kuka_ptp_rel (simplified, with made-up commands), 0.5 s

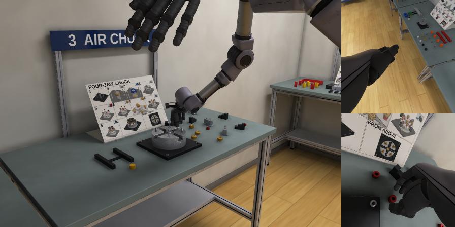R joints -15 20 60 -24 -50 111, 219 -554 881, 0 0 -100, -1 -100 0, 30, tips 15 24 124, 22 69 125, 5 69 125, -11 40 66, -27 38 59. L joints 21 46 134 57 -113 81, 447 331 1402, -6 -50 -87, -78 -52 35, 29, tips 55 -104 74, 30 -143 97, 5 -154 102, -20 -144 98, -44 -120 88. Torso joints 768. Base. Camera 576 848 1410, -22 -93 -30, -97 23 1

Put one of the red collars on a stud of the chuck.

R: PTP_REL {A1 1.96, A2 -0.78, A3 -4.68, A4 -2.03, A5 2.61, A6 1.52}
R: GRIP(14.1)
R: SET_thumb({thumb_x 0.0, thumb_y 6.5, thumb_z 0.0})
R: SET_index({index_x -0.8, index_y -8.5, index_z 0.0})
R: SET_middle({middle_x 0.0, middle_y -8.6, middle_z 0.1})
L: PTP_REL {A1 0.00, A2 0.15, A3 -0.02, A4 0.10, A5 0.08, A6 0.02}
L: GRIP(29.1)
